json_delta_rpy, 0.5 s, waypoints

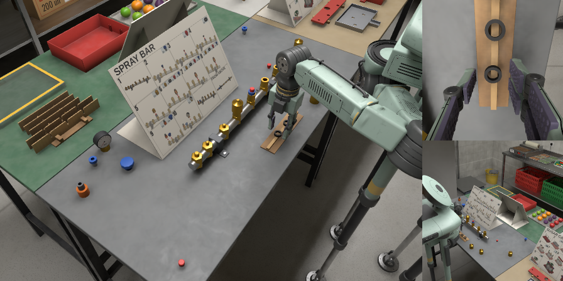R 427 190 43, 0 0 -100, -100 2 0, 42. Base. Camera 177 935 830, 37 -55 -75, -83 -56 0

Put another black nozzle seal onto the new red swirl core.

{"arm": {"position": {"x": -1.1, "y": 5.6, "z": -12.1}, "rotation": {"roll": 0.0, "pitch": 0.0, "yaw": -0.2}, "grip": 0.29}}
